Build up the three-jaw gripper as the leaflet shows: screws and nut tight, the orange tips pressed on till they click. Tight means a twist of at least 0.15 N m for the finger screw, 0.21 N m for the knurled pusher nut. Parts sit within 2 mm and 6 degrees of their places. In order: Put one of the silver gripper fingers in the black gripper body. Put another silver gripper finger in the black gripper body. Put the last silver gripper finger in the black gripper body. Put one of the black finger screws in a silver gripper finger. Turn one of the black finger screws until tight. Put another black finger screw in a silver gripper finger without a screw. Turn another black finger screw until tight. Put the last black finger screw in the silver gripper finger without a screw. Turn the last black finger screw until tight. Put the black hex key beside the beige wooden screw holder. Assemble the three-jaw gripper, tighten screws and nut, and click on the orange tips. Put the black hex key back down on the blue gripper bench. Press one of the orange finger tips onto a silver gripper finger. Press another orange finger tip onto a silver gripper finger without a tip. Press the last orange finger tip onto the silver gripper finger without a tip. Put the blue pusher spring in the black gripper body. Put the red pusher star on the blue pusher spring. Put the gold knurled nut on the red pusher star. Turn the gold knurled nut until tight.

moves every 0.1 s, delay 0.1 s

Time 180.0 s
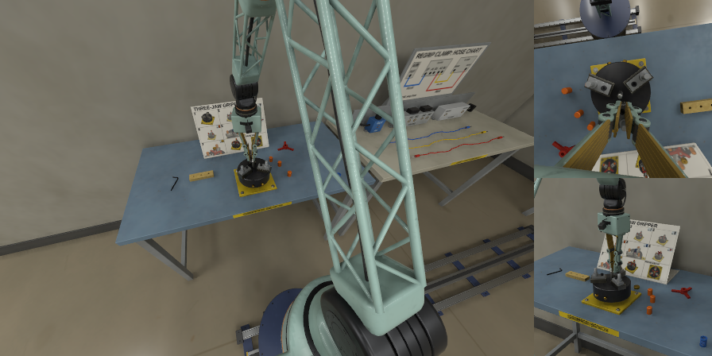C548 R479649423501600500400501507011e508474353

R497500502500536501500
R498500501500522501500
R500500501
R500500501501501500500
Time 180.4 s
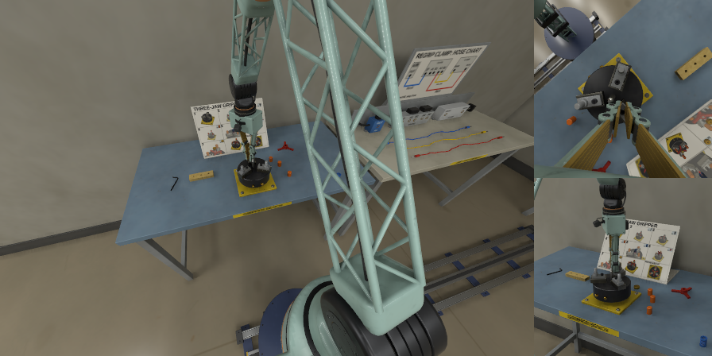C548 R477649423500600499416500554011e507475353

hold
hold
R500500501500498500515
R501500500500494500508
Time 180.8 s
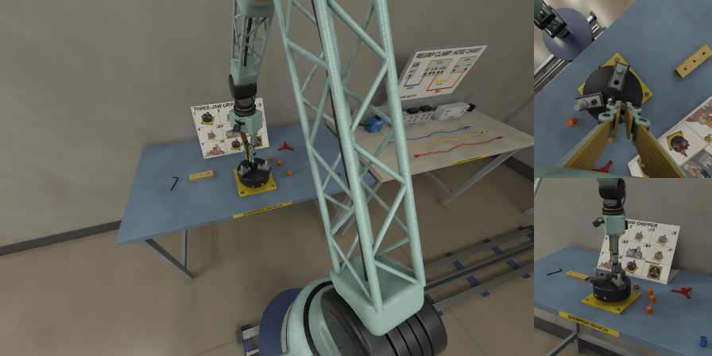C548 R477649423501600500416500555011e507475353

R502500500500481500500
R503500499500467500500
R503500499500461500500
R503500499500460500500
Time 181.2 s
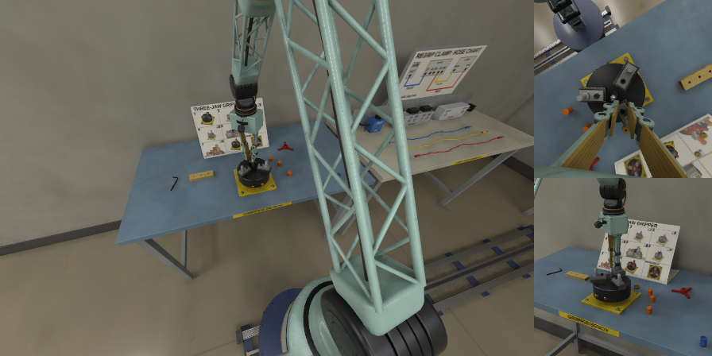C548 R478649423500600500404500529020e507474353

R503500500500461500500
R503500501500461500500
R503500501500461500500
R503501501500461500500
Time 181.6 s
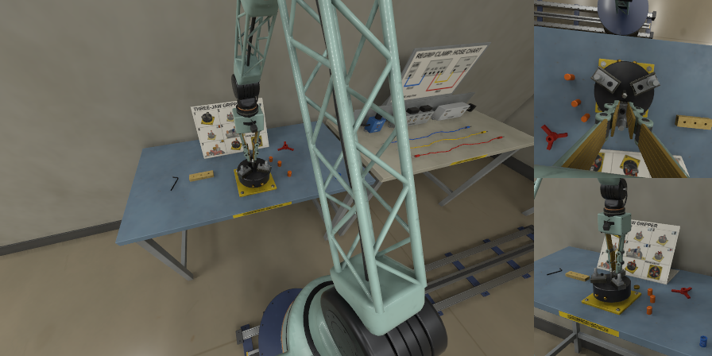C548 R480649423500600501405500468019e508474353

R503500502500461499500
R503500502500461499500
R502500502500464500481
R501500502500479500500
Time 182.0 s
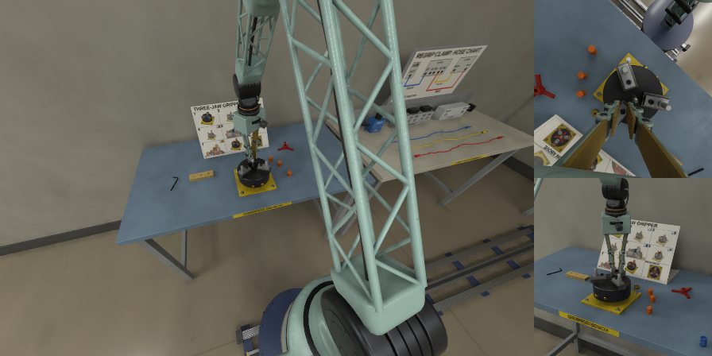C548 R481649424500600500446500416019e509474353

R500500501500498500500
R499500499500518500500
R498500498501533500500
R498500498501539500500
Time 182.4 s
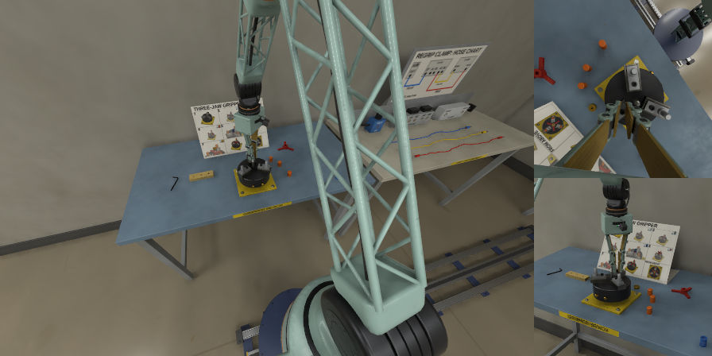C548 R481649424500600500446500416012e509474353

R497500498500540500500
R497500499499540500500
R497500499500540501500
R497500500500539501500
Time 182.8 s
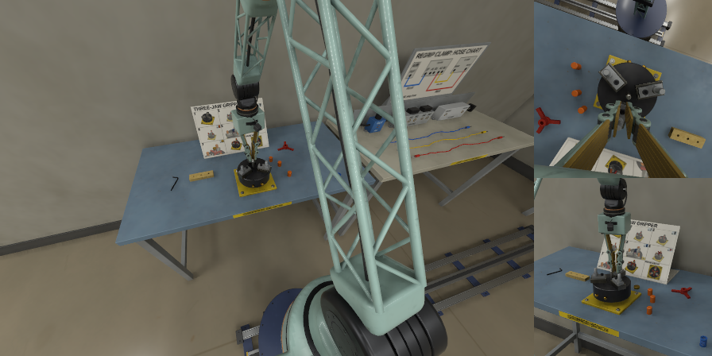C548 R480649423501600500408501462012e508474353

R497500500500539501500
R497500501500539501500
R497500501501539501500
R497500502501537501515
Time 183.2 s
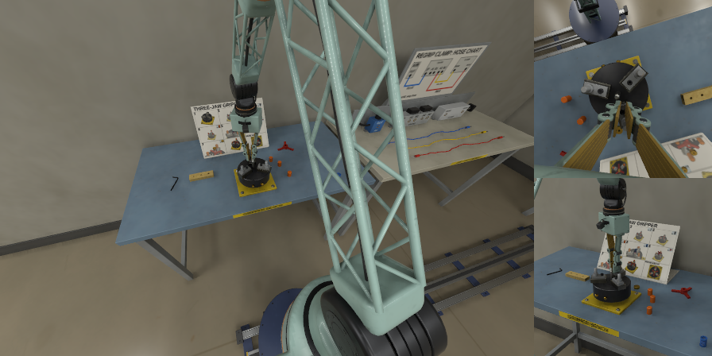C548 R478649423501600500404501529012e507474353

R498500501500521501507
R500500501500502501500
R502500500500482500500
R503500499500467500500
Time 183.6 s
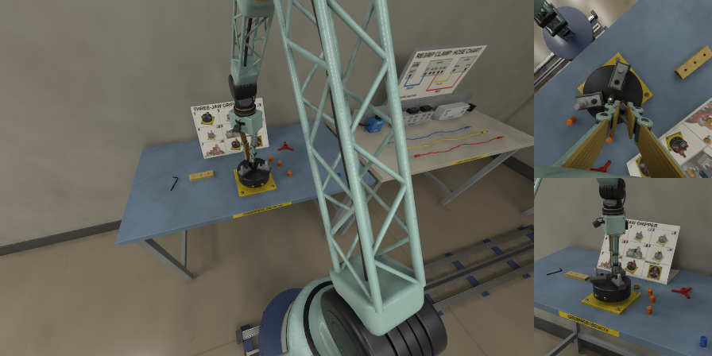C548 R477649423500600500414500552021e507475353

R503500499500461500500
R504500499500460500500
R503500500499460500500
R503500500499460500500
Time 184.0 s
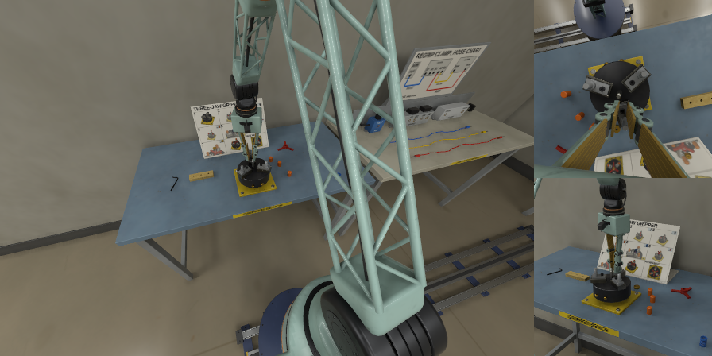C548 R479649423500600501400500499020e508474352

R503500501500461500500
R503500501500461500500
R503500502500460500500
R502501503500461500500
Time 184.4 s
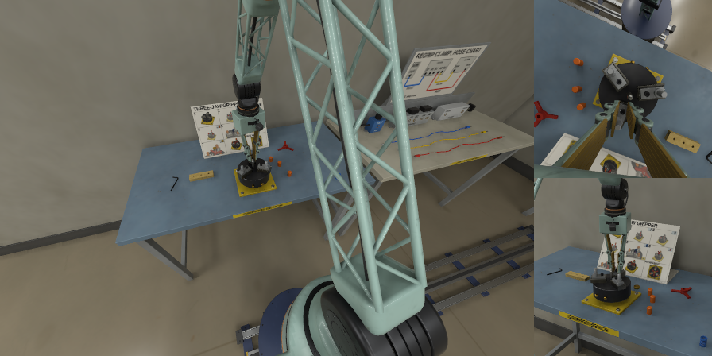C548 R480649423500600500424500435020e509474353

R502500502500464500481
R501500501500479500500
R500500500500498500500
R499500499501519500500
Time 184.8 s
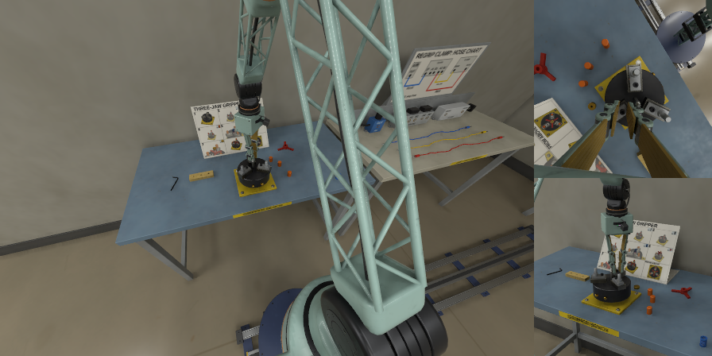C548 R481649424500600500457500410019e509474354

R498499498501533500500
R498500498500539500500
R497500499499540500500
R497500499499539500500
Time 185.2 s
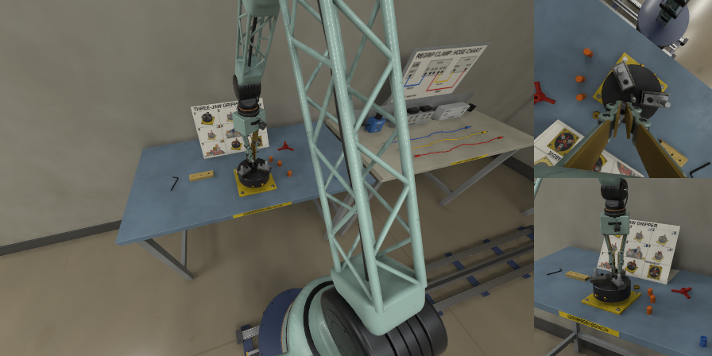C548 R481649423500600501423501436011e509474353

R497500499500539501500
R497500500501539502500
R497500500500539501500
R497500501499540500500
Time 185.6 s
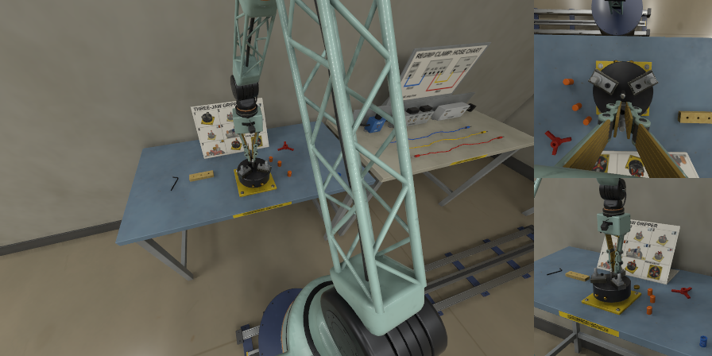C548 R479649423500600501400500499011e507474353

R497500502500539500500
R497500502501536501514
R499500501501521502508
R500500501500502502500
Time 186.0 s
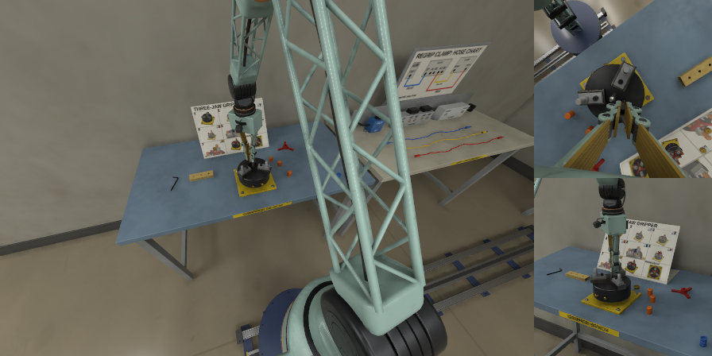C548 R477649423501600500415501552011e507475353

R502500500500482501500
R503500500500467500500
R504500500501460500500
R504500500501459500500
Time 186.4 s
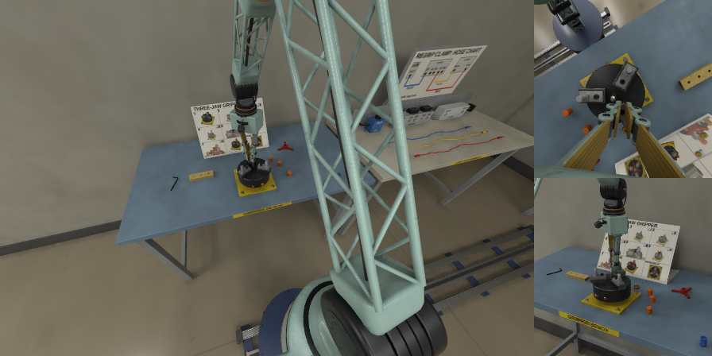C548 R478649423500600500405500530015e508475353

R503500499500460500500
R503500500500461499500
R503501501500461499500
R503500501500461500500
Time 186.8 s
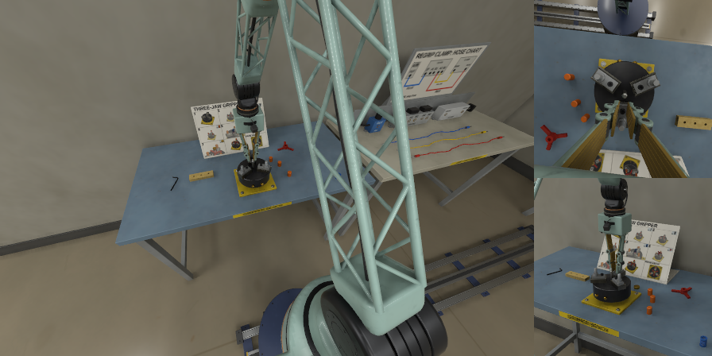C548 R480649423500600500408500461019e509474353

R503500502500460500500
R502500502500461500500
R501500502500464500500
R501500502500478500500
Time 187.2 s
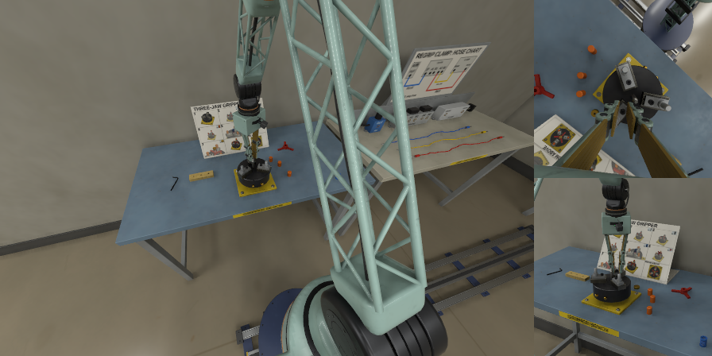C548 R481649424500600500441500420019e509474353

R501500501500493500500
hold
hold
R500500500500502500481
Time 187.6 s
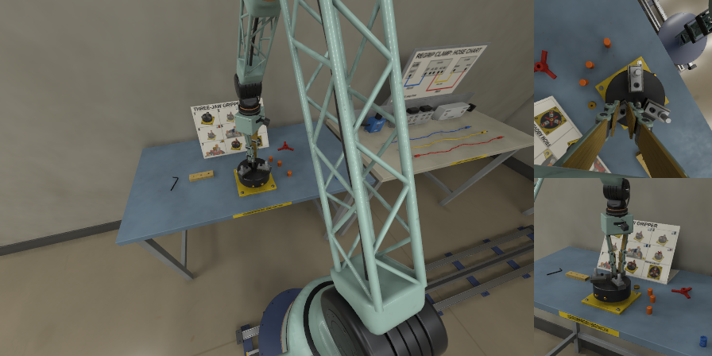C548 R481649424499600500458500409019e509474354

R500500499500505500500
R499500499500519500500
R498499498500533499500
R498499498500539500500
